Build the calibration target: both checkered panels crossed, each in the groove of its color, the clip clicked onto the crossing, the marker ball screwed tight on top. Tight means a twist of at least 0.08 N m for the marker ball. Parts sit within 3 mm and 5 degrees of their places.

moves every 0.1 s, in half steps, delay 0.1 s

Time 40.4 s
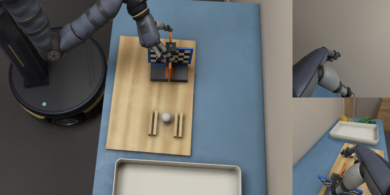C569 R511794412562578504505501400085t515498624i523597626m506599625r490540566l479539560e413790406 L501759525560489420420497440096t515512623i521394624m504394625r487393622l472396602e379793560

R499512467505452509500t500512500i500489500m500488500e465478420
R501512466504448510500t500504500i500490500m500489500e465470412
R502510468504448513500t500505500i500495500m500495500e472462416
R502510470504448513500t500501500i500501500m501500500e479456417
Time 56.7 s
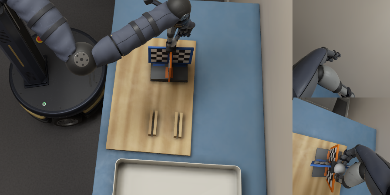C569 R513798419473590467557543571024t514528624i524567625m505568625r490542556l478542551e447751377 L501759524560489420420498440096t515512623i521394624m504394625r487393622l472396602e379793560

R506502492499608499500
R506500492499610499500
R503500492500610500500
R502502490500608500500
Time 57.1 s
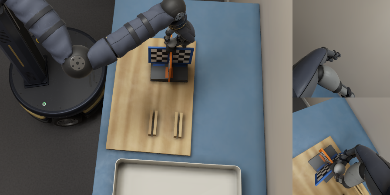C569 R513798419458591497590542507024t514528624i524567625m505568625r490543556l478542551e444754377 L501759525560489420420498440096t515512623i521394624m504394625r487393622l472396602e379793560

R499502490497608500500e493512504
R497502491497608500500
R495502491499608501500
R493502493500608500500
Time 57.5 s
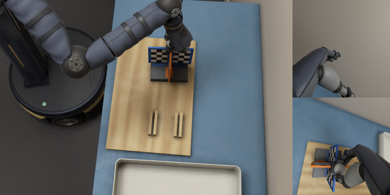C569 R513798418469591528567542439024t514528624i524567625m505568625r490543556l478542551e443758379 L501759525560489420420498440096t515512623i521394624m504394625r487393622l472396602e379792560

R493502496500606500500
R493502496499590501500e507512519
R494502497499570501500e510492502
R496502498499540501500
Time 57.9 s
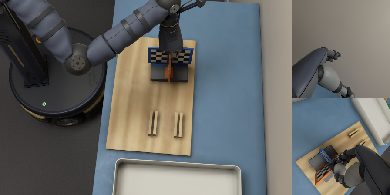C569 R513799418494591542515542411024t514528624i524567625m505568625r490543556l478542551e443760382 L501759525560489420420498440096t515512623i521394624m504394625r487393622l472396602e379793560

hold
hold
hold
Rt502515496i499493498m500493497e503490494
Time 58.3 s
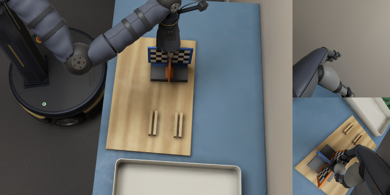C569 R513798418496591542509542410024t514528624i524567625m505568625r490543556l478542551e443760382 L501759525560489420420498440096t515512623i521394624m504394625r487393622l472396602e379793560

Rt500499500i500499500m500499500
R501502499500496500500t500499500i500502500m500501500e503486489
R500500500500490500500t500498500i500503500m500503500e503484486
R501500501500468500500t500498500i500504500m500504500
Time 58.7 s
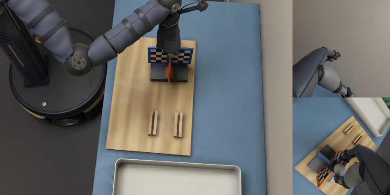C569 R513799418494591541512542410029t515525624i524568625m505569625r490543556l478542551e444757380 L501759524560489420420497440096t515512623i521394624m504394625r487393622l472396602e379793560

R506500503500444500500t500496500i500504500m500505500r500499502l500499501
R507500504501418501500t500496500m500502500r500497503l500500503
R507498504503398500500m501500500r500498506l500499504
R506498506501390499500t500499500r500499504l501498506
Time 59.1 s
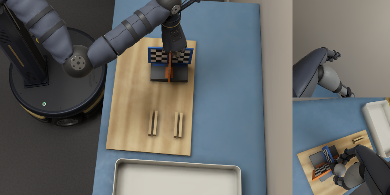C569 R513799418472590532559543431037t514521624i524572625m506573625r490540559l478541554e444753376 L501759524560489420420498440096t515512623i521394624m504394625r487393622l472396602e379793560

R504500507501390499500
R503500509501390499500r500500502l500500502
R500498508501390499500r500500502l500500502
R500498508500390500500r500500502e507480493
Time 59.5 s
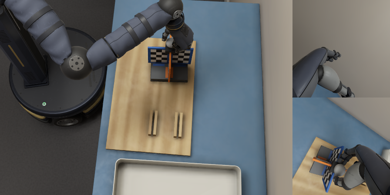C569 R513799419458591502591542497037t514520624i524572625m506572625r490540563l478540558e444750374 L501759524560489420420498440096t515512623i521394624m504394625r487393622l472396602e379793560

R497500508500390500500r500500502
R496500507501390499500r500500502
R493500507501390499500r500500502
R493500504501390499500
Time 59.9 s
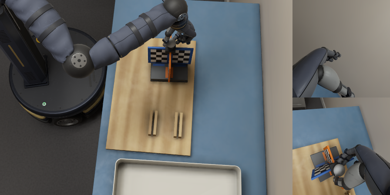C569 R513799419470591470564542565037t514520624i524572625m506572625r490540565l478539559e447747374 L501759524560489420420498440096t515512623i521394624m504394625r487393622l472396602e379793560

R491500503500390500500
R491500503500390500500
R492498500500390500500
R492500497500390500500
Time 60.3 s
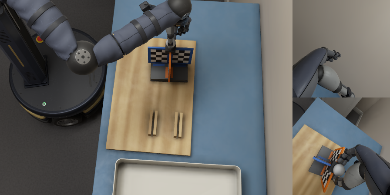C569 R512799419502591458496542590037t514520624i524572625m506572625r490540566l478540559e450746376 L501759525560489420420498440096t515512623i521394624m504394625r487393622l472396602e379793560

R492500497500388500500
R493500496501388501500
R494500494501390501500
R496500493500390500500
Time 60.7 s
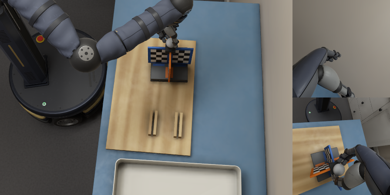C569 R512799419532591473430542558037t514520624i524572625m506572625r490540566l478540559e451744378 L501759524560489420420498440096t515512623i521394624m504394625r487393622l472396602e379793560

R497500491500394500500e504482496
R499498493500408500500
R500498494500430500500
R500500497499460501500
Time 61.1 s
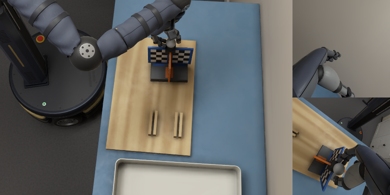C569 R512799418542591500409542501037t514520624i524572625m506572625r490540566l478540559e452741377 L501759524560489420420498440096t515512623i521394624m504394625r487393622l472396602e379792560

R501500499
hold
hold
R497500500501500499500t501504500i500496500m500496500
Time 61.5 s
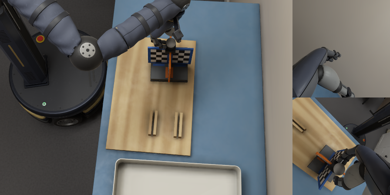C569 R512799418542591502409542495037t514520624i524572625m506572625r490540566l478540559e452741377 L501759525560489420420497440096t515512623i521394624m504394625r487393622l472396602e379792560

Rt501505500i500495500
Rm500496500
R500500500500502500500t500501500i500495500m500496500
Rt500499500i500495500m500496500
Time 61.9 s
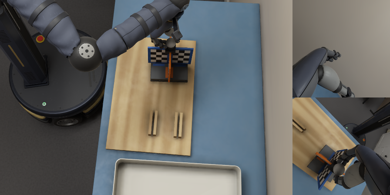C569 R512799418542591502410543496029t515524624i524567625m506568625r490540566l478540559e452741376 L501759524560489420420498440096t515512623i521394624m504394625r487393622l472396602e379792560

R499500501500508500500t500501500i500499500m499500500
R500500503500530500500t501514497i499496499m500497499r500500499l501500499
R500500506500554500500t503527492i498492497m500492496r500500497l501500497
R501500507500580500500t504532489i498486495m500486494
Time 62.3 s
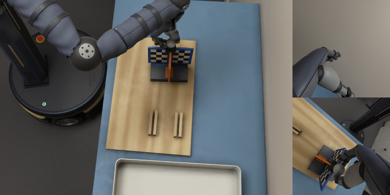C569 R512799418542590493411543515026t515526624i524566625m506567625r490540565l479540558e452742377 L501759524560489420420498440096t515512623i521394624m504394625r487393622l472396602e379792560

R503500509500598500500t504529490r500500497
R503500509500606500500t503529490i498484495m499485494r500500497l500500498
R504500507501608499500l500500498
R506500506501610499500t504530489r500500497l500501498e493504493
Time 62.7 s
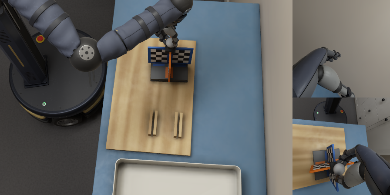C569 R512799419525590466447543573024t515526624i524565625m506566625r490540561l479540555e451745377 L501759524560489420420497440096t515512623i521394624m504394625r487393622l472396602e379792560

R507500504500610500500
R508500503500608500500r500501497l500501498
R508500500500608500500
R507500499500608500500
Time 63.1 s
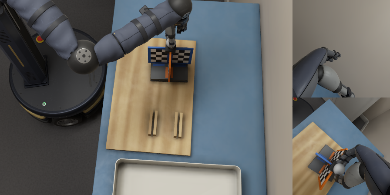C569 R513799419492590458517543589024t515526624i524565625m506566625r490541558l478541553e449746376 L501759524560489420420498440096t515512623i521394624m504394625r487393622l472396602e379793560

R507500496500608500500r500501498l500501498
R507500496499608499500
R506500494499608499500
R504500493500608500500r499501499
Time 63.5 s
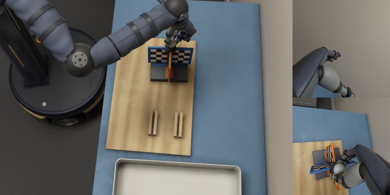C569 R513799419464590476576543549024t515527624i524565625m506566625r490542556l478542551e446748374 L501759524560489420420498440096t515512623i521394624m504394625r487393622l472396602e379793560

R503500492500608500500
R500500492499610499500
R499502493499610499500e494508500
R499500493500608500500
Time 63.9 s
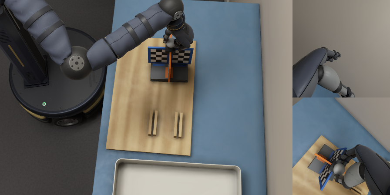C569 R513799418459591510588542478024t515526624i524565625m506566625r490542556l478542551e444750374 L501759525560489420420498440096t515512623i521394624m504394625r487393622l472396602e379793560

R497500491500608500500
R494502494499608501500
R493500496499608501500
R492500497500608500500
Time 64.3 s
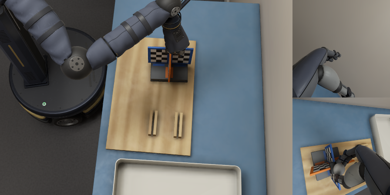C569 R513799418479591537545542421024t515527624i524565625m506566625r490542556l478542551e444754377 L501759524560489420420498440096t515512623i521394624m504394625r487393622l472396602e379793560

R492502497500606500500e505512517
R493502498499590501500e513490505
R494500500499570501500e516478496
R497500500499540501500
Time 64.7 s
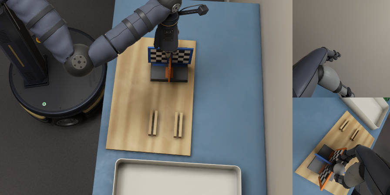C569 R512799418506591542486542410024t515527624i524565625m506566625r490542556l478542551e445754378 L501759525560489420420498440096t515512623i521394624m504394625r487393622l472396602e379793560

hold
hold
Rt504523493i498488497m500489496
Rt501508498i499496499m500496499
R500500500500498500500t500499500i500501500m500501500
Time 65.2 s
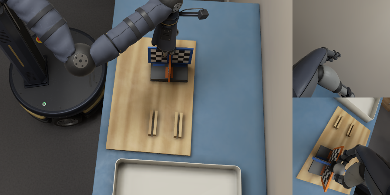C569 R512799418508591541481542411025t515526624i524566625m506566625r490542556l478542551e446754378 L501759525560489420420498440096t515512623i521394624m504394625r487393622l472396602e379793560

R500502500500490500500t500498500i500502500m500502500
R503502500500468500500t500497500i500503500m500503500
R506500500500444500500t500497500i500504500m500504500
R507498502500420500500t500496500i500504500m500504500r500500503l500498504e498476480
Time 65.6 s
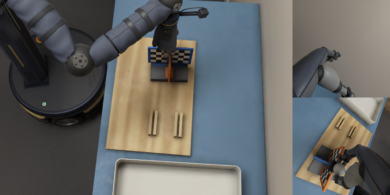C569 R513799418501591542496542409031t515523624i524569625m506569625r490542556l478542551e446752377 L501759525560489420420498440096t515512623i521394624m504394625r487393622l472396602e379793560

R507500502500402500500t500498500r500499503l500499503
R508498503500394500500i499502500r500498507l501498506
R506500506500392500500r500500504l501500503
R504500507501392499500t500501500r500500503l500500503
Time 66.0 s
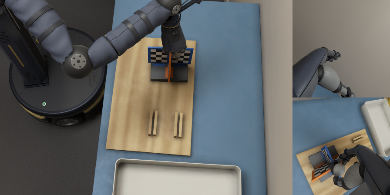C569 R513799418473591532557542430037t515520624i524572625m506572625r490541561l478540556e445747373 L501759524560489420420498440096t515512623i521394624m504394625r487393622l472396602e379793560

R504500507501392499500r500500502l500500502
R501498507500392500500r500500502
R500498508500394500500r500500502e507482496
R498498510500394500500r500500502l501500501
